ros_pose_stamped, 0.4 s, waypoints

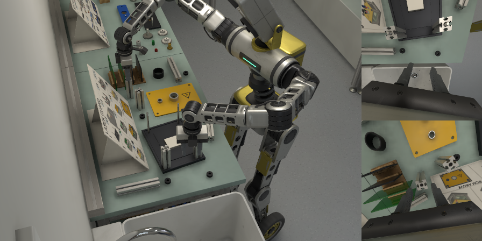R 405 -456 142, 0 0 -100, 45 89 0, 47. L 480 100 172, 0 0 -100, -82 58 0, 44. Base. Camera 1186 955 1475, -42 -55 -72, -79 61 0
right_pose: {position: {x: 0.4046, y: -0.4564, z: 0.1422}, orientation: {x: 0.234, y: 0.972, z: -0.001, w: 0.000}}
right_gripper: {position: 0.0470}
left_pose: {position: {x: 0.4797, y: 0.0995, z: 0.1722}, orientation: {x: -0.461, y: 0.888, z: -0.001, w: 0.001}}
left_gripper: {position: 0.0438}
base: {forward: 0.0000, left: 0.0000, turn_left: 0.000}

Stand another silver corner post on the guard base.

right_pose: {position: {x: 0.4043, y: -0.4564, z: 0.0826}, orientation: {x: 0.234, y: 0.972, z: -0.001, w: 0.001}}
left_pose: {position: {x: 0.4797, y: 0.0993, z: 0.1721}, orientation: {x: -0.462, y: 0.887, z: 0.000, w: 0.000}}
